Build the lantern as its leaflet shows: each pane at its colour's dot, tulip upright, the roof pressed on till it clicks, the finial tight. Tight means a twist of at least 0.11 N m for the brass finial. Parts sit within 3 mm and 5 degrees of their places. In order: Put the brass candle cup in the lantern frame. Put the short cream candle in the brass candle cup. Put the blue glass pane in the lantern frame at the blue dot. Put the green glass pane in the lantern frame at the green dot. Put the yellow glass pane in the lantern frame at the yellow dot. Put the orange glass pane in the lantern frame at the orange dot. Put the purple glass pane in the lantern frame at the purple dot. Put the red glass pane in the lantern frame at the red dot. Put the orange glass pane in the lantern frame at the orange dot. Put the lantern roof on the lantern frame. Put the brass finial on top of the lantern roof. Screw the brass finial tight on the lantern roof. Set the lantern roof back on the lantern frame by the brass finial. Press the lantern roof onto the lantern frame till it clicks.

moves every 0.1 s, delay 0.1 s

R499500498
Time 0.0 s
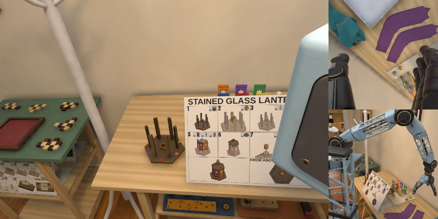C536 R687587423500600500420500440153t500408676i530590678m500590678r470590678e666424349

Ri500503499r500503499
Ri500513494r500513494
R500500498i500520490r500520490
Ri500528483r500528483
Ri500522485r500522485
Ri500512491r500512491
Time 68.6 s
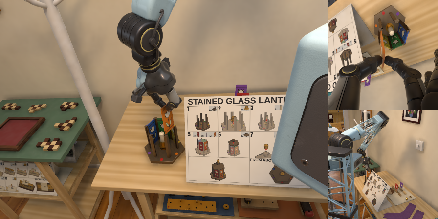C536 R492605402510596528421490561000t500487676i530615665m500510678r470614665e550446398

R501502499
hold
hold
R500501499
R500503499
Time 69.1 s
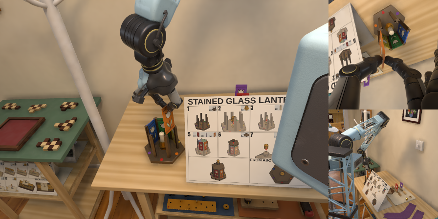C536 R493606402508595529421489560000t500487676i530615665m500510678r470614665e550446398

R500505498
R500505498
R499505498
R500500498
hold
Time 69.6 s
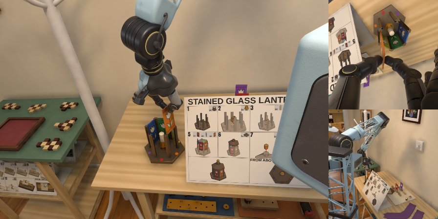C536 R493607402508595529421489560000t500487675i530615665m500510678r470614665e550447399

hold
hold
hold
hold
R500498499
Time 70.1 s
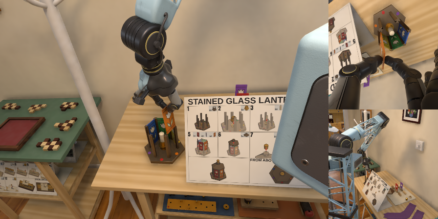C536 R493607402508595529421489560000t500487675i530615665m500510678r470614665e550447399

R500496499
hold
R500499498
hold
R499500498
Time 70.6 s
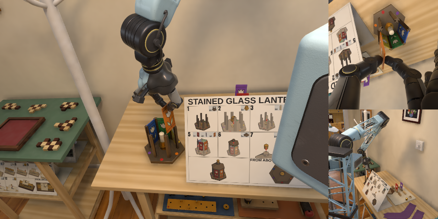C536 R493606402508595529421489560000t500487675i530615665m500510678r470614665e550446398

hold
hold
R500501498
R500502498499500501500
R499503497
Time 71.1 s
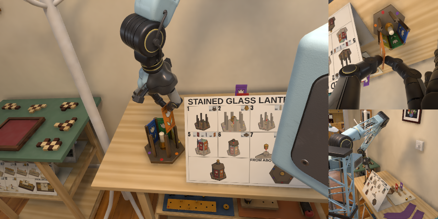C536 R493606402508595529421489560000t500487675i530615665m500510678r470614665e550446398

R499504497
R499506497
R499507498
R500506498
R500500498
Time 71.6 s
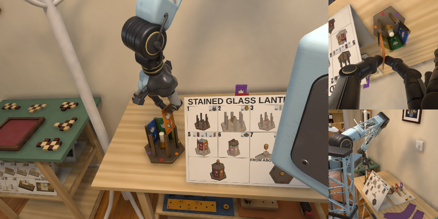C536 R492608402508596528421489560000t500487675i530615665m500510678r470614665e550448399

R500498498
hold
hold
hold
hold
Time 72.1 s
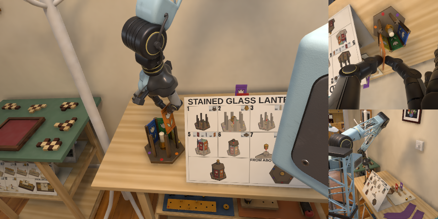C536 R493608402508596528421489560000t500487675i530615665m500510678r470614665e550447399

R500498498
R500497498
R500497498
hold
hold
